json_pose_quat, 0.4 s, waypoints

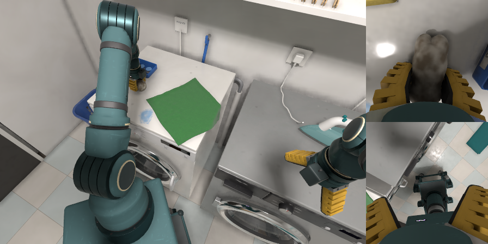R 505 6 255, 0 0 -100, 0 -100 0, 87. L 189 714 23, 0 0 -100, 71 70 0, 40. Camera 179 -33 687, 19 55 -81, 95 -31 1
{"right": {"position": [0.505, 0.006, 0.255], "rotation": [0.000, -1.000, 0.000, 0.000], "gripper": 0.087}, "left": {"position": [0.189, 0.714, 0.023], "rotation": [0.002, 0.387, 0.922, 0.001], "gripper": 0.040}}

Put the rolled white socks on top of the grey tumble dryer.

{"left": {"position": [0.189, 0.714, 0.032], "rotation": [-0.002, 0.392, 0.920, 0.000], "gripper": 0.030}}
